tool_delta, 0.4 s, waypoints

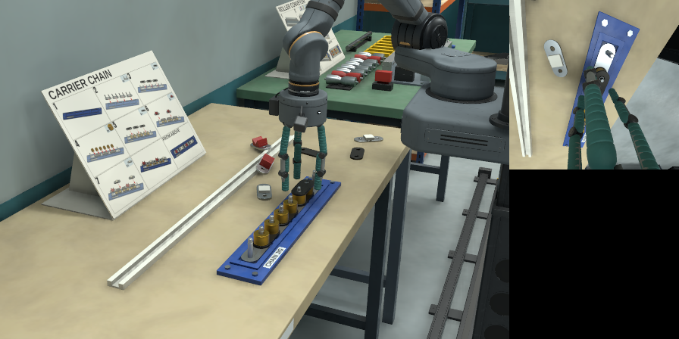R 100 564 1286, -1 100 0, 81 1 59, 66. Base. Camera 1471, 0 39 92, 100 0 0

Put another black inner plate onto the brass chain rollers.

R527558471500499495500 B500500500
